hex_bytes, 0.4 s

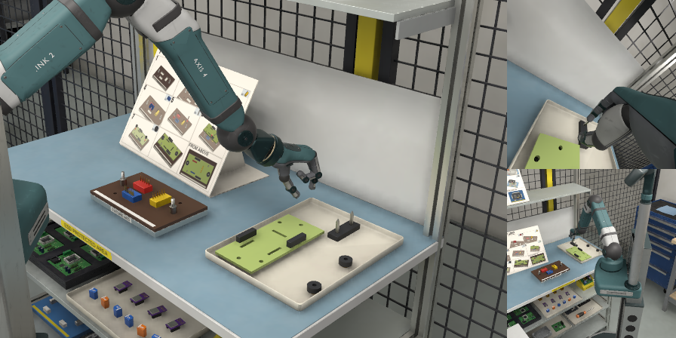R 115 647 1289, 24 96 17, 86 -29 41, 12, tips 15 27 125, 15 66 126, 7 43 74. Base. Camera 1608, 1 42 91, 100 -1 0

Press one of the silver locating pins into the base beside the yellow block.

5D9A1E95BA7E77B848DDE800800800800800800800800800800800800
